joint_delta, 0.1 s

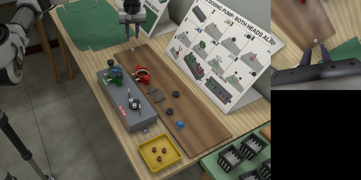R joints -65 94 84 94 85 96 82, 750 165 98, 0 -1 -100, -93 37 0, 28. Torso joints 630. Base. Camera 350 -630 706, 32 60 -73, 89 -46 0

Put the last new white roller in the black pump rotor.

R497473531509534471548500 B500500500
